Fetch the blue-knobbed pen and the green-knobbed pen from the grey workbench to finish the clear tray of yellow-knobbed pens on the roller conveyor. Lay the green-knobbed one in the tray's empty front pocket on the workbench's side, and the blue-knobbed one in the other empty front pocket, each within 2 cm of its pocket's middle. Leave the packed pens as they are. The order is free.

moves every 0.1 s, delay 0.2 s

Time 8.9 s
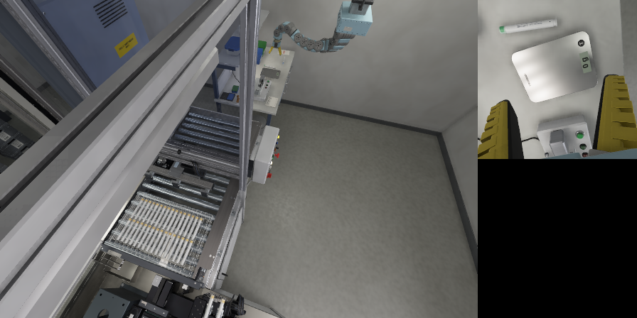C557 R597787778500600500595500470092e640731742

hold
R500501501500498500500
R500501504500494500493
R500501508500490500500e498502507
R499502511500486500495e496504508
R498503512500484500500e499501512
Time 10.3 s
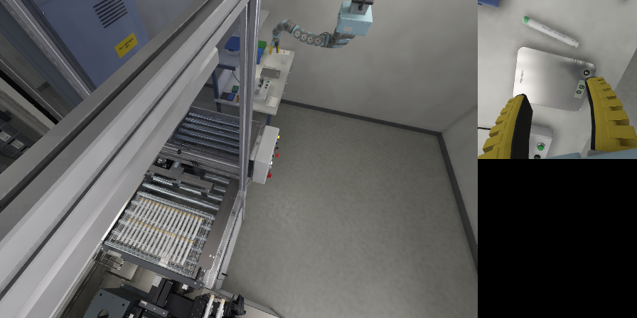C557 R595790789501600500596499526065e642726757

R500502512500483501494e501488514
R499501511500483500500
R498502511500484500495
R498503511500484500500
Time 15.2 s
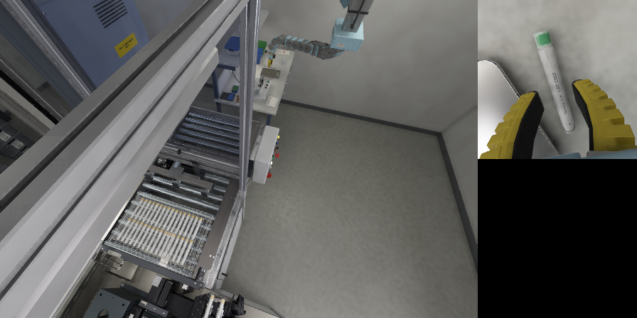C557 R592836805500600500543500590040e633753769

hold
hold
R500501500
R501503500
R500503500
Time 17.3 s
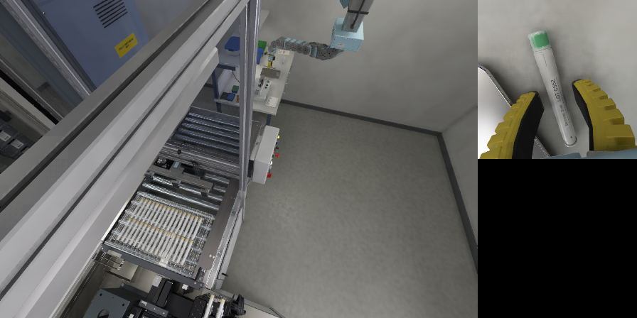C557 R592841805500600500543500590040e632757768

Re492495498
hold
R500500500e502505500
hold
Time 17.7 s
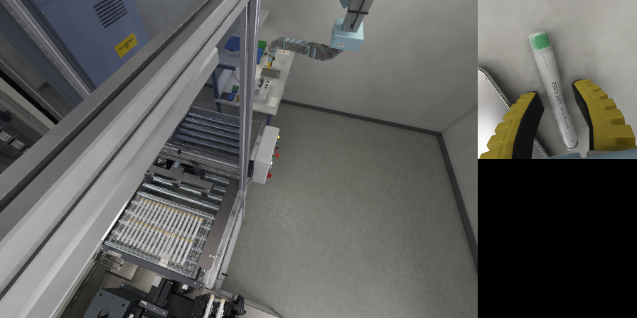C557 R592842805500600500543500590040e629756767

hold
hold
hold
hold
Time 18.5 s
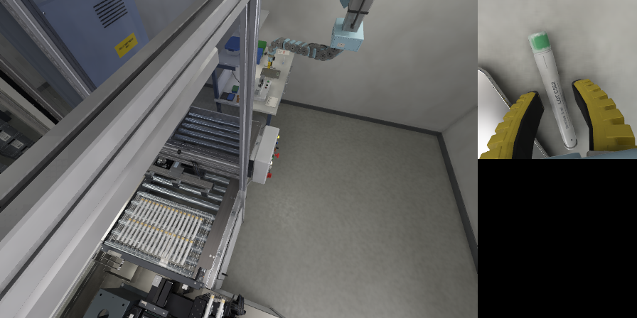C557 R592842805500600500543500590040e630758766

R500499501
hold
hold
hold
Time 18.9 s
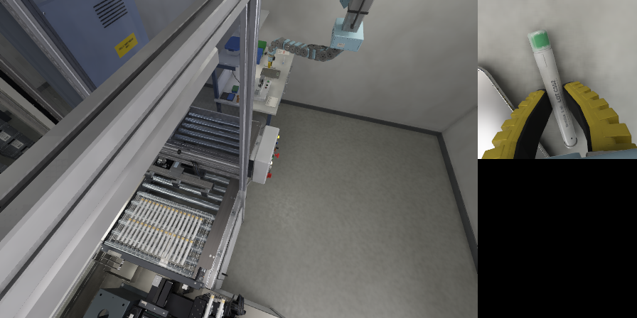C557 R592842805500600500543500590016e630760765

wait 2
R500495500e499492501
R500488500e499485501
R499480501e500481500
R500475500e502484499
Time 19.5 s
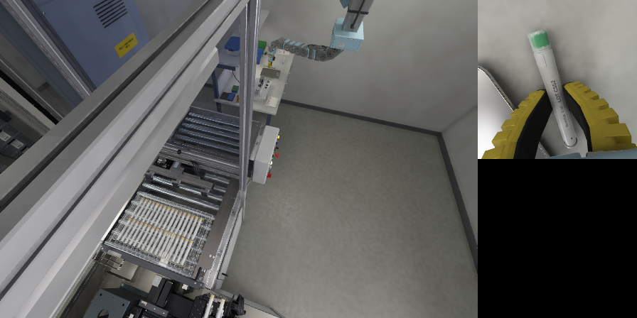C557 R592841805500600500543500590016e630759765

R500473500e502484498
R501479499e500481499
R501481499e499478500
R501481500e499477501
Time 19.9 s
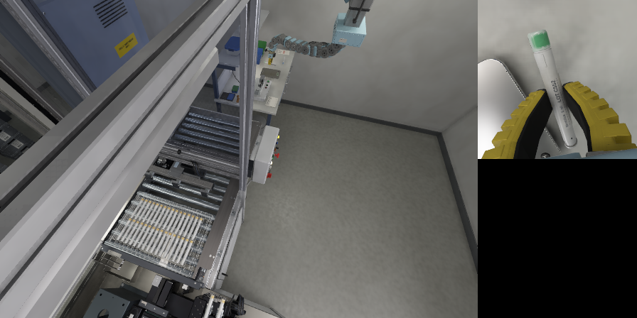C557 R592829805500600500543500590016e630749764

R500484500e498474503
R500492500e498480503
Re499492501
hold
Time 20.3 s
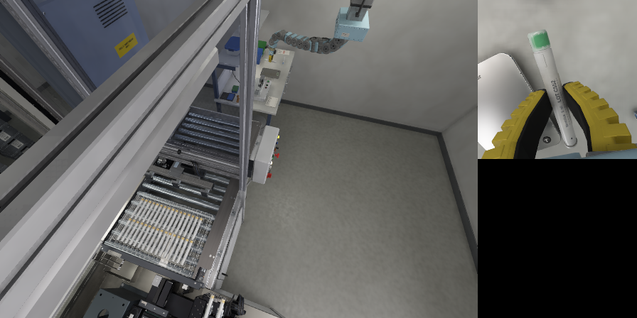C557 R592822805500600500543500590016e630741765

hold
hold
R508498506500501500500
R519498513500503500500
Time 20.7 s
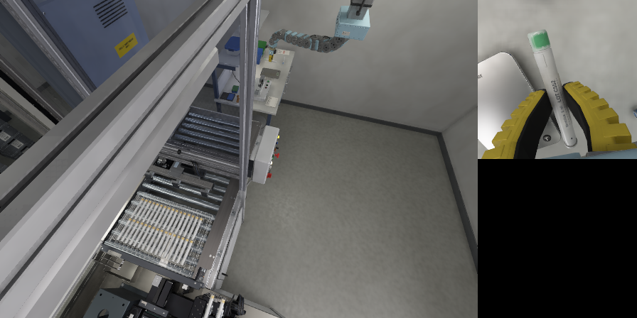C557 R592822805500600500543500590016e630739765

R532499520500506500500
R539498524500507500500
R543498527500508500500
R544499525500509499500
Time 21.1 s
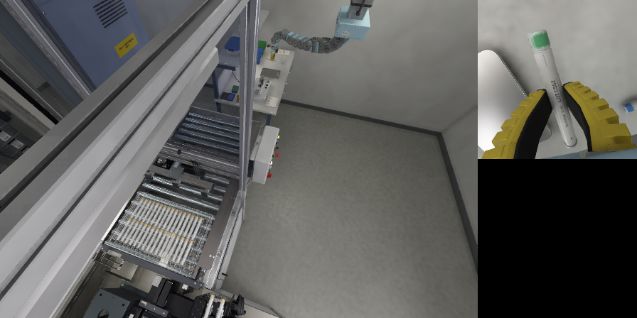C557 R600821810500600500547500588016e636745767

R544498524500509500500
R545497523500508500500
R546498520500508500500
R545498518500508500500
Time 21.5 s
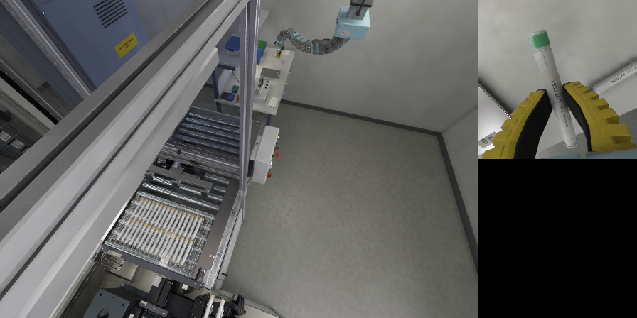C557 R618820821500600501558500582016e649750773

R547498517499509499500
R548496515500509500500
R547495514500508500500
R548498512499508499500
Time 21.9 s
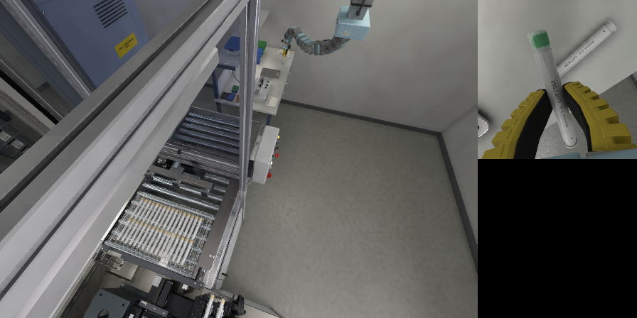C557 R639819829500600500567500574016e663753778

R546497511500508500500
R549498508500508500500
R550499506499509500500e534499504
R548498506499509500500e531493502
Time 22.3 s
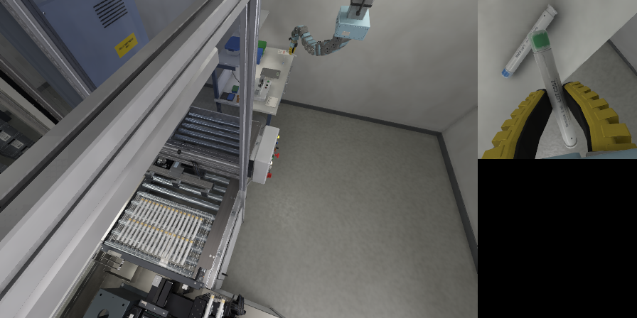C557 R659817835500600501576500565016e678755781

R549496505500509499500e526488500
R550495504501508499500e521483497
R549494503501508499500e523487497
R549495501500509499500e527493498
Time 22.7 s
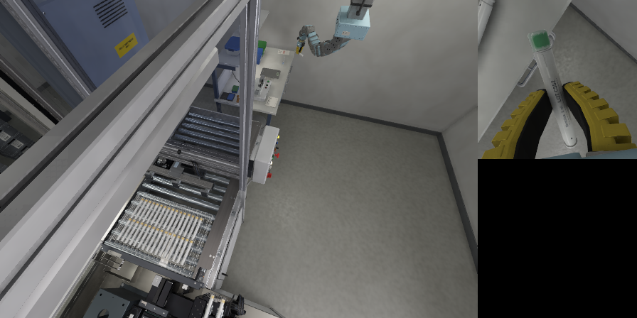C557 R681816837500600500584501554016e692753782

R550497497500509500500e530496497
R548495495500509500500
R549496491500509499500
R548497490499509500500
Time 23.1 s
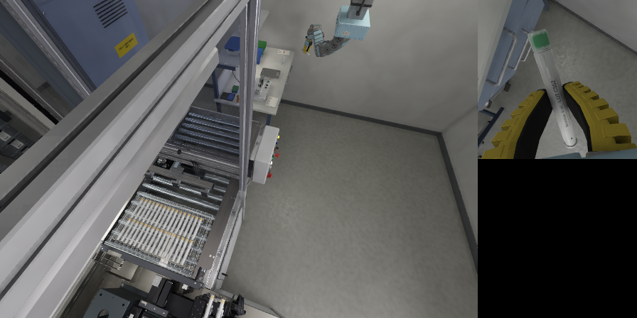C557 R703814838499600501591500542016e704749780

R549498488499509500500
R549496488500509500500e540503489
R548497487500509499500e547510487
R546498487500508500500e542507489
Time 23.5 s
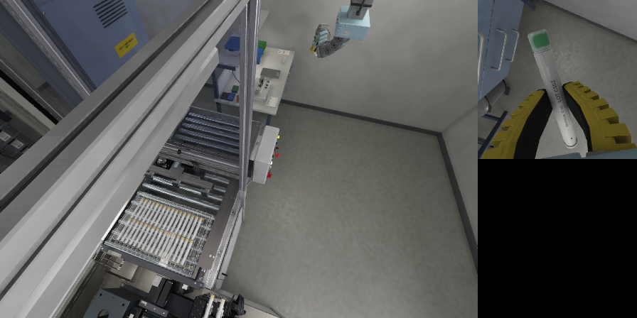C557 R725812834500600500596500530016e719748777

R536499489499507501500e531503491
R525498492500505500500e523503494
R513497497500502500500e513502497
hold
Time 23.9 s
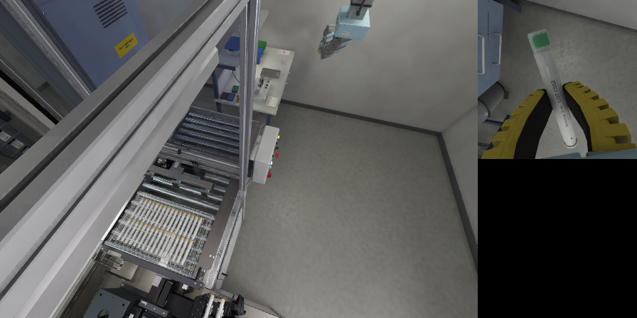C557 R744811828500600500599500517016e736750772

hold
hold
hold
B498500500
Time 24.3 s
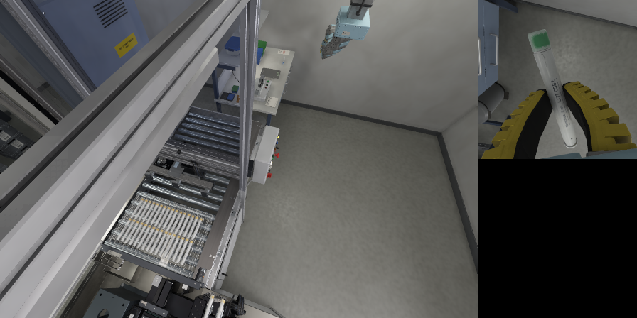C557 R747811827500600500599500515016e739751771

B495500500
B492500500
B489500500
B485500500
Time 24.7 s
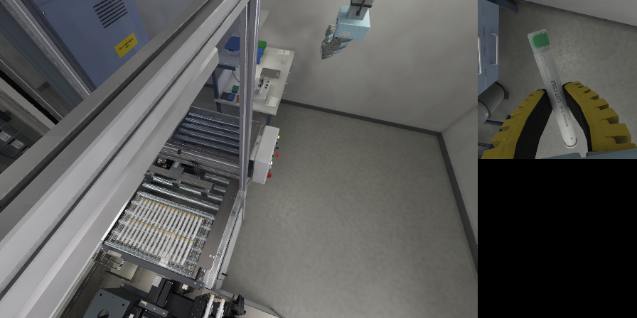C557 R747811826500600500599500515016e739751770

B482500500
B479500500
B476500500
B472500500
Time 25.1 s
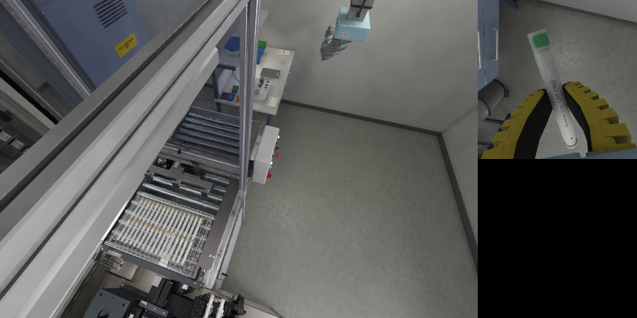C557 R745811819500600500599500515016e737751765

B469500500
B466500500
B463500500
B460500500
